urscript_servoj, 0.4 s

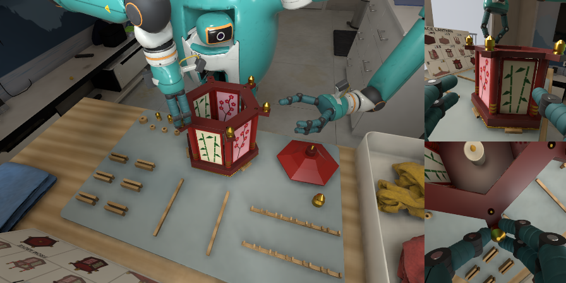R joints 110 32 -79 86 101 -84 32, 462 39 996, 2 4 -100, 71 70 4, 6, tips 0 -12 145, 12 12 146, -12 10 147. L joints 86 97 -147 115 -131 -73 -89, 302 296 935, 50 -86 0, -86 -50 0, 89, tips 0 54 145, 12 -53 146, -12 -53 147. Torso joints 467. Base. Camera 796 265 1340, -62 -27 -74, -33 94 -7
servoj([1.9137, 0.5611, -1.3840, 1.5037, 1.7554, -1.4685, 0.5565]) # right
rq_move(243) # right
set_thumb([0.000, -0.012, 0.145]) # right
set_index([0.012, 0.012, 0.146]) # right
set_middle([-0.012, 0.010, 0.147]) # right
servoj([1.5027, 1.6932, -2.5614, 2.0112, -2.2943, -1.2682, -1.5578]) # left
rq_move(75) # left
set_thumb([0.000, 0.054, 0.145]) # left
set_index([0.012, -0.053, 0.146]) # left
set_middle([-0.012, -0.053, 0.147]) # left
set_torso([0.467])
set_base([0.000, 0.000, 0.0000])

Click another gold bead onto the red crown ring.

servoj([1.9133, 0.5644, -1.3828, 1.5045, 1.7567, -1.4692, 0.5546]) # right
rq_move(227) # right
set_thumb([0.000, -0.017, 0.145]) # right
set_index([0.012, 0.016, 0.146]) # right
set_middle([-0.012, 0.015, 0.146]) # right
rq_move(74) # left
